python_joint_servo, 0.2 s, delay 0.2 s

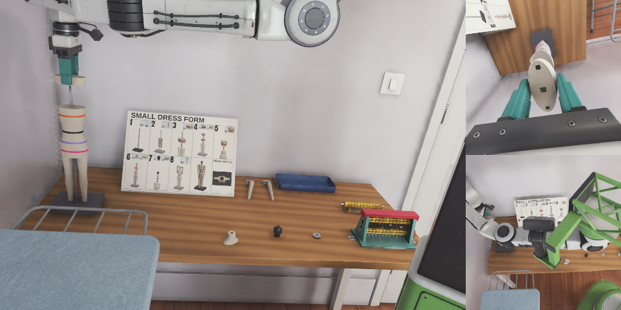R joints -39 86 83 44 -82 -92 -43, 968 143 431, 0 0 -100, -61 80 0, 44. Torso joints 571. Base. Camera -2 776 683, 48 -79 -38, -82 -56 10
arm.servo_j([-0.672, 1.497, 1.442, 0.774, -1.426, -1.606, -0.746])
arm.gripper.move(0.044)
torso.move(0.571)
base.move(0.000, 0.000, 0.000)

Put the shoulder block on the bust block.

arm.servo_j([-0.671, 1.490, 1.443, 0.770, -1.422, -1.600, -0.743])
arm.gripper.move(0.034)
